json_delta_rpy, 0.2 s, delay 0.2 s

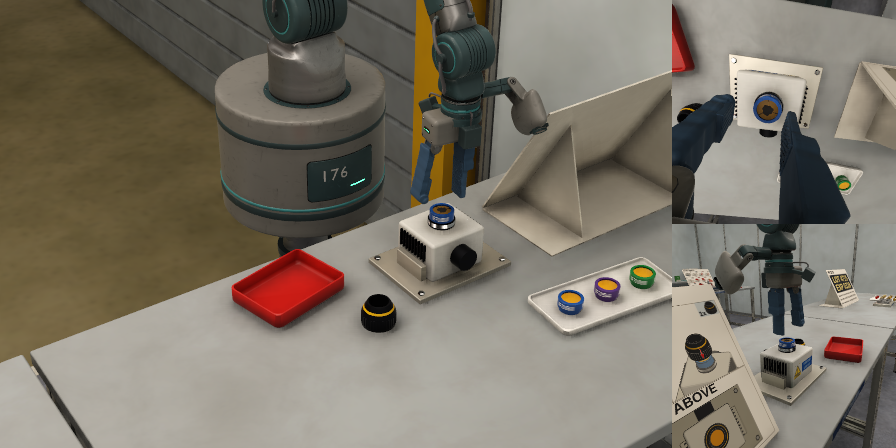R 484 36 148, 0 0 -100, 10 99 0, 59. Base. Camera 1738 -910 1082, -73 42 -54, 50 86 -1

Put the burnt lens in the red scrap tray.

{"arm": {"position": {"x": -0.6, "y": -1.3, "z": -12.5}, "rotation": {"roll": 0.1, "pitch": 0.0, "yaw": 0.0}, "grip": 0.57}}
